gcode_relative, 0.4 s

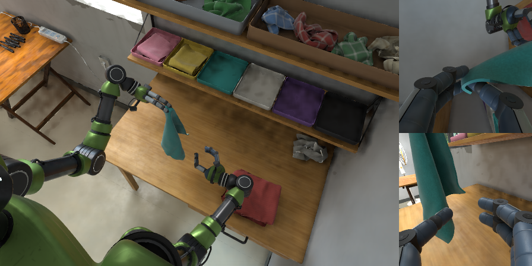R 574 -96 979, 55 83 -11, 83 -55 1, 34, tips 0 -26 145, 12 25 146, -12 26 146. L 592 76 1191, -8 -100 -6, 30 3 -95, 0, tips 0 7 146, 12 -4 148, -12 -5 146. Base. Camera 120 -305 2017, 45 22 -86, 46 -89 1

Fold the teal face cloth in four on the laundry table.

T1 G91 G1 X4.5 Y5.9 Z-6.9 A0.0 B0.1 C0.8 S34.3
T2 G91 G1 X-0.3 Y-1.2 Z-4.0 A-0.3 B-1.8 C-6.2 S0.0
